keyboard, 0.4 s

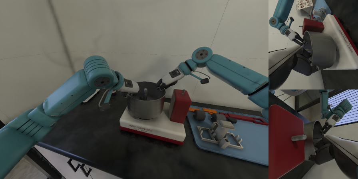R 152 243 433, -17 86 47, -94 -1 -33, 0, tips 15 39 124, 22 52 126, 4 54 126. L -32 243 370, -19 79 58, -95 0 -32, 0, tips 16 -38 124, 22 -52 125, 5 -53 124. Base. Head 0 29. Camera 448, 0 49 87, 100 0 0

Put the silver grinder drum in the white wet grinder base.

R> a7 r1 w18 q11 L> d10 s17 q12
